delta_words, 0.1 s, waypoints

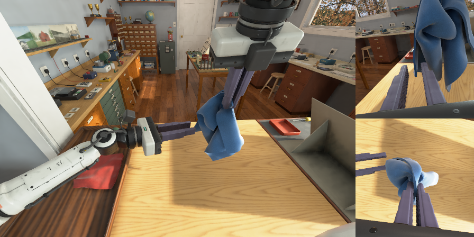R 132 169 303, 5 95 31, 100 -7 5, 6. L 40 302 361, 92 13 38, 38 0 -92, 25. Base. Head -22 36. Camera 539, 0 59 81, 100 0 0

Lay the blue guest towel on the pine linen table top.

R right 0 tipaway 0 close 2 L right 10 away 5 tipaway 0 B500500500
